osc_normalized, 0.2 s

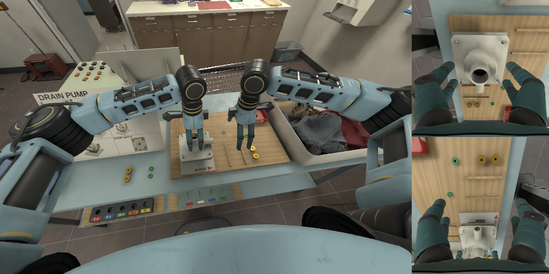R 423 -184 169, 0 0 -100, -100 0 0, 112, tips 19 -66 131, 19 66 131, -19 66 131, -19 -66 131. L 434 -14 161, 0 3 -100, 100 0 0, 88, tips 19 52 131, 19 -52 131, -19 -52 132, -19 51 132. Base. Head -9 54. Camera 126 -12 583, 57 -9 -82, -15 -99 0

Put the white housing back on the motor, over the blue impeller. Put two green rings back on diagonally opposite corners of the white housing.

[0.040, -0.037, -0.017, 0.002, 0.002, -0.236, -0.73, 0.000, 0.075, 0.000, 0.000, -0.074, -0.001, 0.000, -0.081, 0.000, 0.000, 0.074, 0.000, -0.045, 0.102, 0.040, 0.000, -0.012, 0.278, -0.26, 0.000, -0.073, -0.038, 0.000, 0.065, -0.036, 0.000, 0.063, -0.031, 0.000, -0.063, -0.037, 0.000, 0.000, 0.000, 0.000, 0.000]
